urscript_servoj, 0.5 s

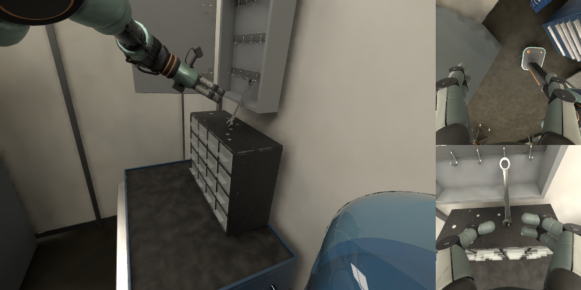R joints -3 123 118 -125 64 6, 542 -547 425, 61 -61 -50, -71 -70 0, 41, tips 0 -30 130, 12 28 131, -12 28 131. L joints 19 133 90 -47 109 -90, 323 497 550, 0 0 -100, 0 -100 0, 126, tips 0 75 145, 12 -74 147, -12 -74 147. Torso joints 860. Camera -43 -774 547, 85 32 -42, 37 -93 5
servoj([-0.0462, 2.1544, 2.0577, -2.1858, 1.1120, 0.1051]) # right
rq_move(173) # right
set_thumb([0.000, -0.030, 0.130]) # right
set_index([0.012, 0.028, 0.131]) # right
set_middle([-0.012, 0.028, 0.131]) # right
servoj([0.3236, 2.3135, 1.5652, -0.8288, 1.8990, -1.5744]) # left
rq_move(0) # left
set_thumb([0.000, 0.075, 0.145]) # left
set_index([0.012, -0.074, 0.147]) # left
set_middle([-0.012, -0.074, 0.147]) # left
set_torso([0.860])

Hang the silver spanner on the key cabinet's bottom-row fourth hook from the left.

servoj([0.0357, 2.1109, 2.1894, -2.1943, 1.2319, 0.1298]) # right
servoj([0.3211, 2.3152, 1.5646, -0.8278, 1.8968, -1.5749]) # left
